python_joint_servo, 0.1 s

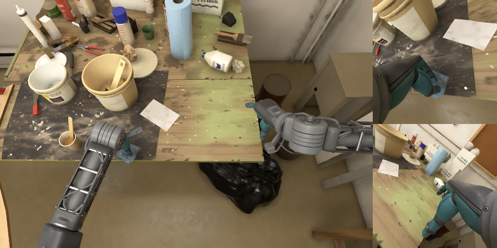R joints 83 39 -90 117 36 -71 75, 546 -44 938, 21 5 -98, 95 21 21, 72, tips 15 -13 123, 15 106 124, 6 43 74, -10 40 66. L joints 43 61 -46 94 56 -80 47, 547 403 821, -31 -11 -94, -88 -35 33, 5, tips 15 -32 124, 16 -60 125, 7 -44 74, -10 -40 66. Torso joints 359. Base. Camera 233 201 1587, 46 -3 -89, -13 -99 -4
right.servo_j([1.452, 0.681, -1.575, 2.051, 0.632, -1.239, 1.311])
right.gripper.move(0.072)
right.move_thumb(0.015, -0.013, 0.123)
right.move_index(0.015, 0.106, 0.124)
right.move_middle(0.006, 0.043, 0.074)
right.move_ring(-0.010, 0.040, 0.066)
left.servo_j([0.753, 1.058, -0.806, 1.637, 0.977, -1.400, 0.816])
left.gripper.move(0.005)
left.move_thumb(0.015, -0.032, 0.124)
left.move_index(0.016, -0.060, 0.125)
left.move_middle(0.007, -0.044, 0.074)
left.move_ring(-0.010, -0.040, 0.066)
torso.move(0.359)
base.move(0.000, 0.000, 0.000)

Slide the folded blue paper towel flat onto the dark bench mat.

right.servo_j([1.452, 0.682, -1.575, 2.052, 0.632, -1.238, 1.311])
right.move_ring(-0.010, 0.040, 0.065)
left.servo_j([0.756, 1.052, -0.807, 1.626, 0.984, -1.402, 0.809])
left.gripper.move(0.008)
left.move_index(0.014, -0.067, 0.126)
